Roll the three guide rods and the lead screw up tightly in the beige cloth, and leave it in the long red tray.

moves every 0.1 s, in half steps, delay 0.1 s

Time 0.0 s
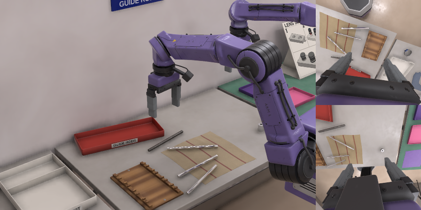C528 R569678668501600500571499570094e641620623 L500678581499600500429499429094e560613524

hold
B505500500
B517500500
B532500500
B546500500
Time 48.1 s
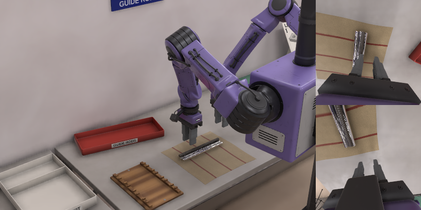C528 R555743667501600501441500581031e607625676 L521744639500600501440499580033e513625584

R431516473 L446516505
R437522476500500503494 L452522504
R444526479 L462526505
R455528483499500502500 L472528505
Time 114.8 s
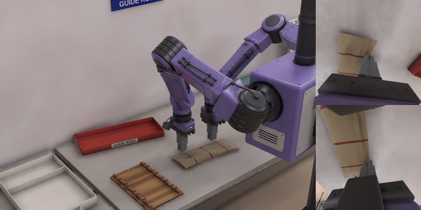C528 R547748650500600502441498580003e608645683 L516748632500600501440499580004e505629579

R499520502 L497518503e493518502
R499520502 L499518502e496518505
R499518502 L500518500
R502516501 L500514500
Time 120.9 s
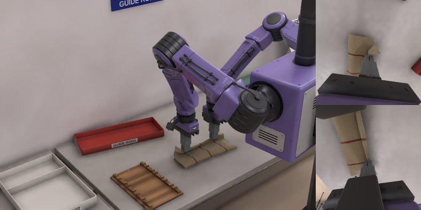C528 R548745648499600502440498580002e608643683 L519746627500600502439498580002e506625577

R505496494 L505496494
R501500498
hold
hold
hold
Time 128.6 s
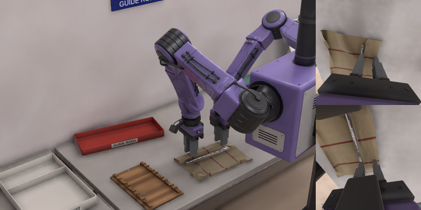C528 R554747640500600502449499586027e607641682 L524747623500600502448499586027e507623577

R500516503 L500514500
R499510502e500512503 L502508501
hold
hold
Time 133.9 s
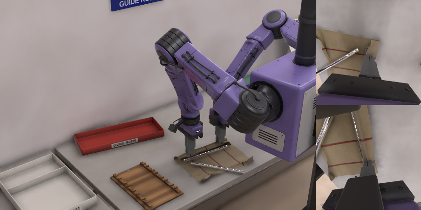C528 R553745642499600502449498586001e608640683 L523745624500600502448499586002e507623577

hold
L499498502
R500500500
hold
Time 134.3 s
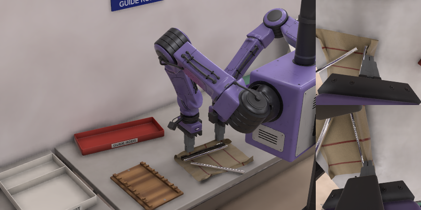C528 R553744643500600502449498586001e609640683 L522745625500600502448499586002e507622577

hold
hold
R497500503 L497498503
R495500509 L495498509
R493500515 L491498516
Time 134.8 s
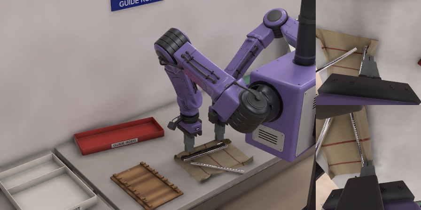C528 R553744643500600502449498586001e609640683 L522744625500600502448499586002e507623577

R489500519e508508506 L489500519
R488502524 L486502522
R487506525 L485506524
R485512527 L485510527
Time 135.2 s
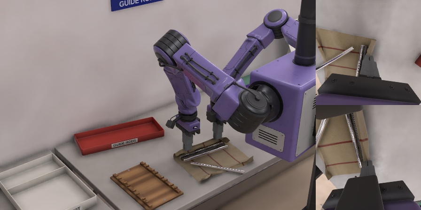C528 R551744646500600502449498586001e609641683 L520744628500600501448499586002e506625577

R484516528 L484514528
R485518527 L484518526
R488520524 L486522522
R490522518 L490522518e492530509
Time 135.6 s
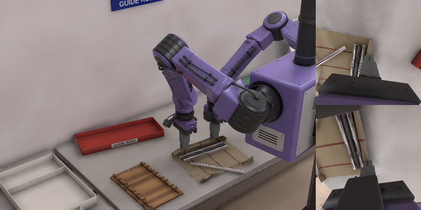C528 R548747651500600502449499586001e609644684 L517747633500600501448499586002e506629579

R493522512 L494522513e494528508
R494520508 L495520509e495522506
R496516505 L496518505e499516507
R497510503 L497510503e502506504
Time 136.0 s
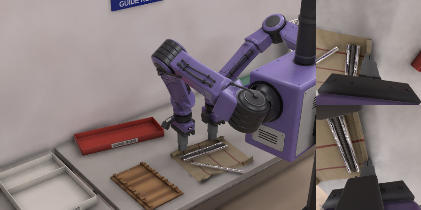C528 R547750653500600502449499586001e608646684 L516750635500600501448499586002e505633580

hold
hold
hold
hold
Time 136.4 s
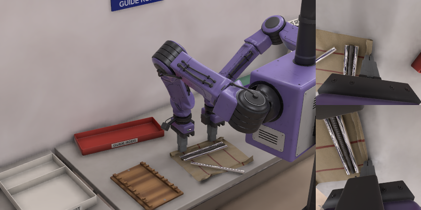C528 R547752653500600502449498586001e608647683 L516751636500600502448498586002e505634581

hold
R500500500500500500514 L500502500500500500514
R500500500500500500507 L500502500500500500507
hold
hold
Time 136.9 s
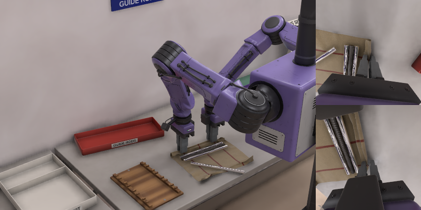C528 R547752653500600502449498586007e608647684 L516752636500600502448499586007e505634581

hold
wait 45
R501500498500500500507 L500500500500500500507
hold
R500498500 L500496500
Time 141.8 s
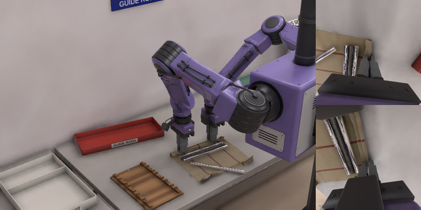C528 R547752653500600502449498586014e608647683 L516752636500600502448499586015e505634581

R500494500 L501492498
R500488500 L501486498
R501484498 L501484498
R501482498500500500503e507494504 L501482498500500500505
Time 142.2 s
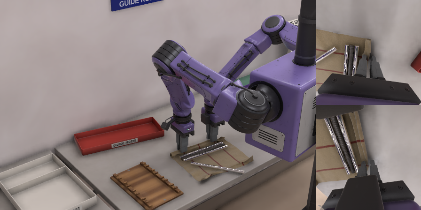C528 R547750653500600502449498586014e608646684 L516750636500600502448498586014e505632580

R504478501 L503478497
R507474504 L506472492
R512472507 L512468486500506500500
R518472510 L517468480500514500500
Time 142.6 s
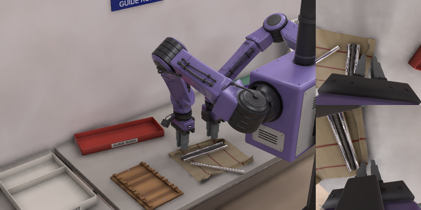C528 R548747653499600502449498586017e610643684 L517746635500600502448498586019e505629579

R524474515 L523468475500522500500
R529478519500500500505 L527472471498528499500
R530484520 L534476466498532499500
R532488521e535494514 L535482462500534500500
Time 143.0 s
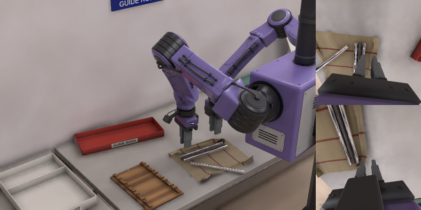C528 R551743656499600502449498586022e614641686 L520742631500600502458498591019e505625576

R530492520e534496513 L540486458500536500500e498480480
R527494518e529498512 L542490457500536500505e499484483
R524498512e522498508 L545494456500538500500e499486486
R518498510501502498503e516498506 L543496455500538500497
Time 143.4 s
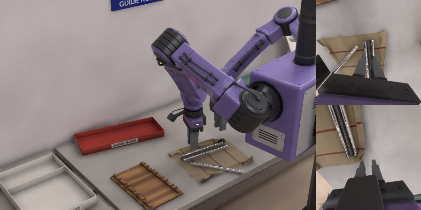C528 R556741659499600501449498586022e620639688 L527739625501600502478498597025e505621573

R512500505 L544502454500538500500
R506500502500500500495 L541504454498536499500
L539510457498534499500
L536512460500532500500
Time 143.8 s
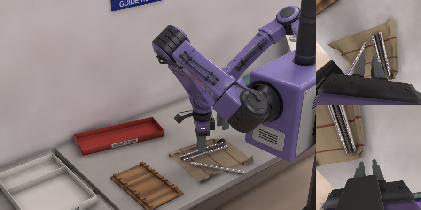C528 R559741660500600502449498586020e623639689 L535739616501600502502498600022e506618572

L535516464500530500500
L534516469500528500505
L529518472500526500500
L523516475500522500497e504510511
